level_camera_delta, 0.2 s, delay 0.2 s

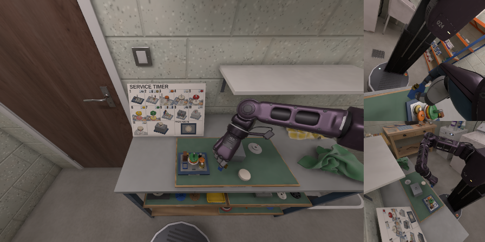R 147 409 205, 0 100 0, -69 0 -72, 9, tips 14 23 104, 13 52 105, 6 37 52, -9 36 47, -18 35 43. Base. Camera 574, 0 70 72, 100 0 0

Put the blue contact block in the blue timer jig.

R385500541500426501491t501512497i502489497m500500500r500500500l500500500
